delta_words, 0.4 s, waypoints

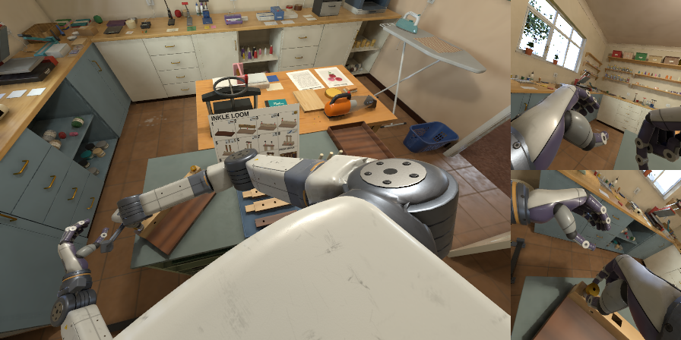R -441 644 193, -4 100 -2, -95 -3 31, 11, tips 15 29 125, 15 64 125, 7 45 63, -10 43 56, -22 42 50. L -553 604 174, 12 31 94, 79 55 -28, 46, tips 15 -16 124, 20 -77 125, 4 -77 125, -13 -78 121, -28 -80 109. Base. Camera 1611, 0 83 57, 100 0 0

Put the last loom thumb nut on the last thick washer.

R right 1 down 9 away 1 close 11t501510497i501491497m500499501r500500500l501499501 L right 0 open 1t500500500m500500500r500500500l500500501 B500500500
